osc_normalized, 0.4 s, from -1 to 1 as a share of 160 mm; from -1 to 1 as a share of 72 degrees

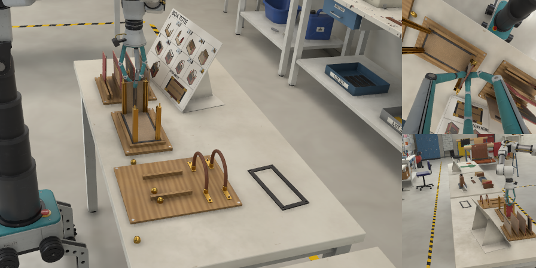R 431 -159 130, -1 -5 -100, 12 99 -5, 2, tips 0 -14 197, 4 -1 199, -3 -2 199. Base. Camera -89 -1647 909, 41 75 -53, 90 -43 8

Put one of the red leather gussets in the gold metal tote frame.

[-0.001, 0.005, -0.007, 0.000, 0.000, 0.000, 1.00, 0.000, -0.089, 0.024, 0.171, 0.097, 0.060, -0.171, 0.097, 0.060, 0.000, 0.000, 0.000]
